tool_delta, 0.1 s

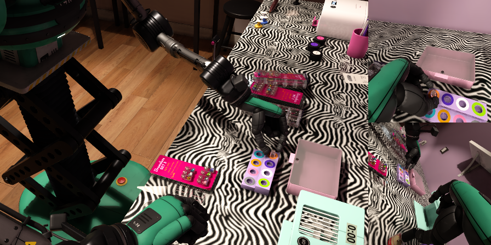R 10 499 292, 56 82 11, 54 -47 70, 40, tips 15 9 125, 15 84 126, 6 43 74, -10 40 66, -22 40 60. L 207 569 562, 15 83 -54, -97 3 -23, 9, tips 15 -30 124, 16 -64 125, 6 -44 72, -10 -42 65, -21 -39 59. Camera 614, 0 66 75, 100 0 0

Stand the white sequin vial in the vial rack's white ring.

R500500500500500500499t500499500i500500500m500500500r500500500l500500499 L505501492500500500499t500500500i499501500m500500501r500501500l500500500
